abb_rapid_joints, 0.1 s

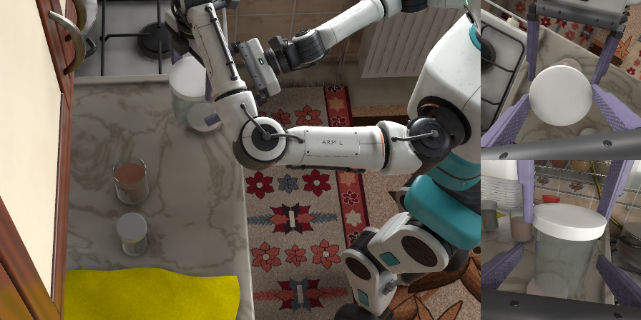R joints 65 -10 -83 71 -161 24 -134, 517 344 1015, 46 85 -26, 88 -47 0, 128. L joints 102 50 -82 76 93 -108 -72, 525 354 1088, 1 1 -100, -99 15 -1, 105. Torso joints 379. Camera -156 1067 2478, 30 -39 -87, -75 -66 4
T_ROB_R: MoveAbsJ [65.3,-10.2,-83.1,70.9,-160.7,24.3,-133.9], vmax, fine, tool0;
T_ROB_R: g_MoveTo 128.0;
T_ROB_L: MoveAbsJ [101.7,49.6,-81.7,75.6,92.7,-108.3,-71.9], vmax, fine, tool0;
T_ROB_L: g_MoveTo 104.8;
Set_torso [379.0];

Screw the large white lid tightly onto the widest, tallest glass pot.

T_ROB_R: MoveAbsJ [65.8,-12.5,-83.6,66.7,-160.1,22.4,-134.2], vmax, fine, tool0;
T_ROB_L: MoveAbsJ [103.5,49.9,-84.4,78.3,95.6,-107.2,-69.1], vmax, fine, tool0;
T_ROB_L: g_MoveTo 94.8;
